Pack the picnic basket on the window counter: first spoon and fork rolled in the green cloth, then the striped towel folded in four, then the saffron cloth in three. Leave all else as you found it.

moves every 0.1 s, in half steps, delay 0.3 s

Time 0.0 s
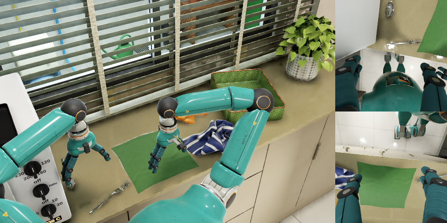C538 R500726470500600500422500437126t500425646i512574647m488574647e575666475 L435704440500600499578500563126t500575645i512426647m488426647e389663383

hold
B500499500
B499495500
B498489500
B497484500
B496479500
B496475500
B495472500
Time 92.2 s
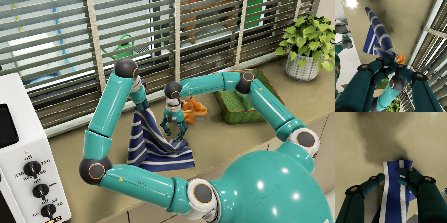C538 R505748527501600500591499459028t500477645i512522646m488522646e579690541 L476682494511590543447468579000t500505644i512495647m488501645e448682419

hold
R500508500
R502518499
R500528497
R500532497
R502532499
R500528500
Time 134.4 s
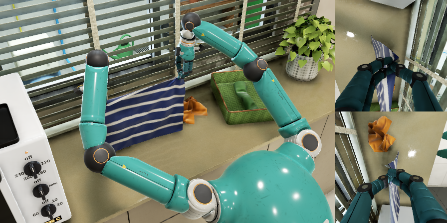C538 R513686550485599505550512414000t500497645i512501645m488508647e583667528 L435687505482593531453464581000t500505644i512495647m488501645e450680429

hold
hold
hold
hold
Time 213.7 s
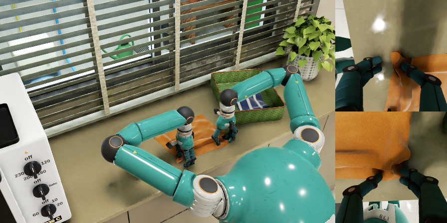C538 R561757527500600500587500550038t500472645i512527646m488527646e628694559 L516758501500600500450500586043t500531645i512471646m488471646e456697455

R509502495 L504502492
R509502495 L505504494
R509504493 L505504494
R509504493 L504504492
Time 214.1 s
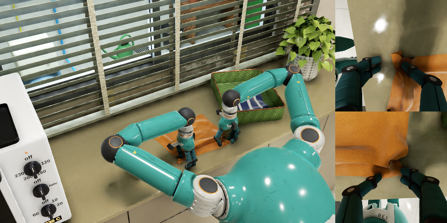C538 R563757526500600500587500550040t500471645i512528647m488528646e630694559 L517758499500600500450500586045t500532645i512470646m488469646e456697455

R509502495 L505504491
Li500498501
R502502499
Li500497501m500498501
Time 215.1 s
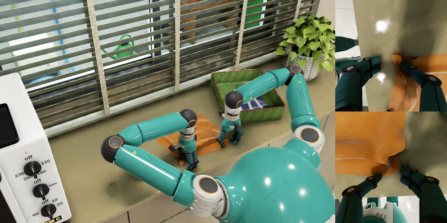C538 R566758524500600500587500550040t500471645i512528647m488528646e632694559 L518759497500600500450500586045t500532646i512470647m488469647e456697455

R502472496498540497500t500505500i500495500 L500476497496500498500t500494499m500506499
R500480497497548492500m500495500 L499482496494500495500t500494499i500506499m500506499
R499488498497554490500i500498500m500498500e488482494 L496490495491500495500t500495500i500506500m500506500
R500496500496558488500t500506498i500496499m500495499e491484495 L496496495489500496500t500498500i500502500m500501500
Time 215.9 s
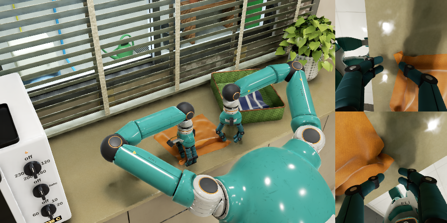C538 R566750523508600495599492491028t500478645i512523646m488522646e630688557 L518752496504600492450509586033t500525646i512475647m488475647e456695454

R500498503496558488500 L498498494489500496500t500496500i500503500m500503500
R501498502496558488500e504488495 L498496494488500494500t500503501i500499501m500498501
R501500502496556488500 L498498494491500495500m500499500
R500502500497552490500 L498502494494500495500
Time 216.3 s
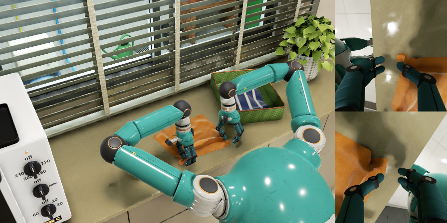C538 R566749523512598487584482448029t500476645i512523646m488522646e629687557 L517751494508599485450517585025t500521645i512478646m488478646e456696453

R500512500497538492500 L498510497495500496500t500502500
R501520502499522496500 L499516498496500498500
R501524502500510497500 L500522500
R500526500 L500526500
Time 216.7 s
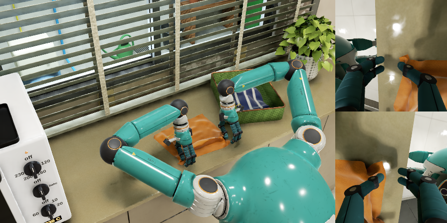C538 R566750523513597479555475420030t500476645i512523646m488522646e630686556 L517751493512597479451524584028t500523645i512477647m488477647e455697453

R500522500 L500520500e501502502
R500516500 L500514500
hold
hold
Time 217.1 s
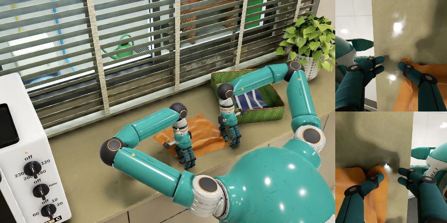C538 R567755523513596477548474417030t500476645i512523646m488522646e630688557 L517756492513597478451526584029t500524645i512477647m488477646e455700454

Rt500500501
Lt500501501
R502502499 L500502497
R507502492t500499501 L503502490t500502501
R509500485 L505502484
R512500483 L504500479
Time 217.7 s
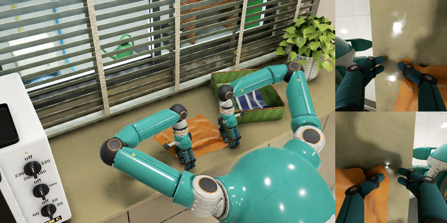C538 R567756523513597477549474417028t500477645i512523646m488522646e630689558 L517757492513597478451525584029t500523645i512477647m488477646e455700454

R512498483t500498500 L504498479
R511498484 L507498479
R511498484t500499500 L507498479t500501500
R512500483 L504498479
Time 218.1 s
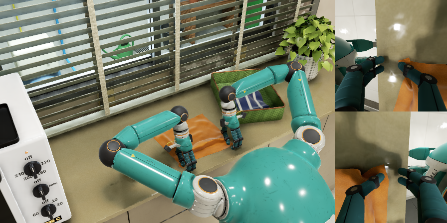C538 R569756520513597478549474417029t500476646i512523646m488522646e631689557 L518757489513597478451525584030t500524646i512477647m488477646e454699452

R512500483t500501500 L504500479
R511500481 L507502479t500499500
R509502483 L507502482
R505502491 L503500488
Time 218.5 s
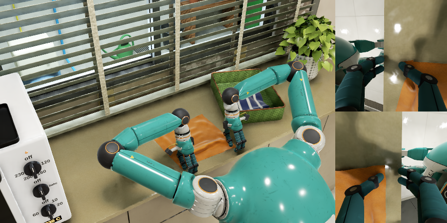C538 R571756517513597478549474417030t500475646i512523646m488522646e632688557 L519756484513597478451525584031t500525646i512477647m488477646e454699450

hold
L500500500
hold
R500498500
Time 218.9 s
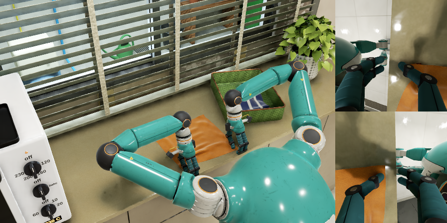C538 R573756514513597478549474417029t500476646i512523646m488522646e633688557 L520757481513597478451526584030t500524646i512477647m488477646e453699448

R500490500 L500492500
R500480503 L500480503
R496470511 L494468512
R487462523 L487462525
R473464546 L475466552e511486517
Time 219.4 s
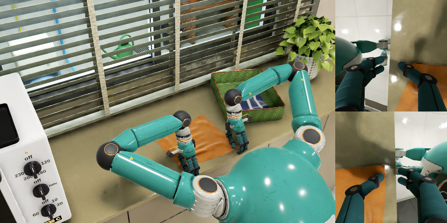C538 R573755514513596477549474417029t500476646i512523646m488522646e633687557 L520755481513597478451526584030t500524646i512477647m488477646e453699448

R460472566500500500500 L463472577
R452480582501500502500 L457482591501500502500
R449488590505500504500e471502502 L453490597505500504500
R448494593512500506500e470500500 L452496595509500505500
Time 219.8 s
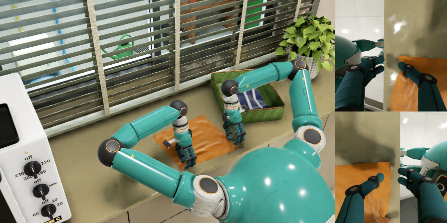C538 R569747521513597477549474417029t500476646i512523646m488522646e633685556 L516748490513597478451526584030t500524646i512477647m488477646e454696450

R448500593516500508500e468506502 L451500594515500509500
R448506596517500509500e468508502 L451504596517500509500
R448508596519500511500e466508501 L451506596519500511500
R448508593519502511500e464508500 L453508590517500512500
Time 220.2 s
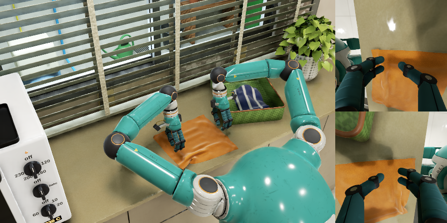C538 R557744541510598482549480415029t500476646i512523646m488522646e627686557 L506746511511598482451521584030t500524646i512477647m488477646e458697458

R453508587517500509500 L458508583516500511500
R465506565513500507500 L469504564513500507500
R476504541509500505500 L479502542509500505500e511498514
R487502520507500502500 L490502520e505494504
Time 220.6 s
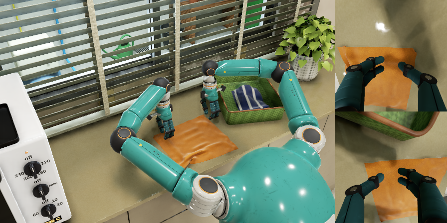C538 R545746562503600494550493413029t500476646i512523646m488522646e619688557 L495747531503600493450508586030t500524646i512477647m488477646e462698466

L498500507504502502500
hold
L499500498
L500502500
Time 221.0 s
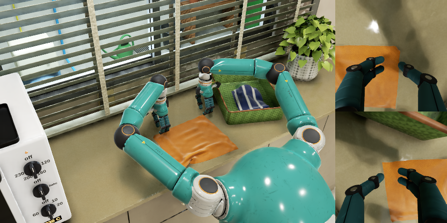C538 R541746570500600499550499413029t500476646i512523646m488522646e615690557 L491748539501600498450502586030t500524646i512477647m488477646e465698470

R500508500 L500510500
R499520498 L500520500
R499532498 L498530501
R499538498 L498538501
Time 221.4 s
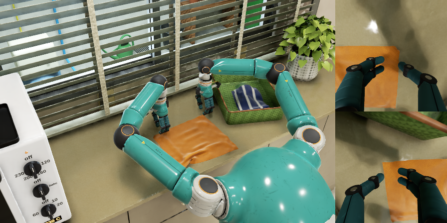C538 R541747570500600500550500413029t500476646i512523646m488522646e615690557 L491748539500600499450501587030t500524646i512477647m488477646e464698470

R499538498 L498538501
R499532498 L498532501
R502522499 L500522500
R500514500 L502512499
